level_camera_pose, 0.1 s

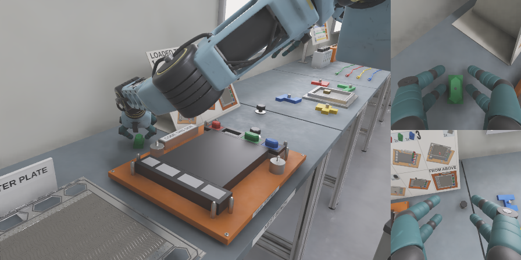R 307 177 1122, -44 76 47, 73 0 69, 50, tips 19 -33 131, 19 33 131, -19 33 131, -19 -33 131. L -161 406 869, -6 77 64, 100 0 9, 36, tips 19 27 131, 19 -25 131, -19 -25 130, -19 25 130. Base. Camera 449, 2 41 91, 100 -4 0
R577544530456576547573500569050t500500500i500500500m500500500r500500500 L460601467494577564600500509036t500500500i500500500m500500500r500500500 B500500500

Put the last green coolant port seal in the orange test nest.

L460602467494577564600500509031t500498500i500502500m500502500r500498500
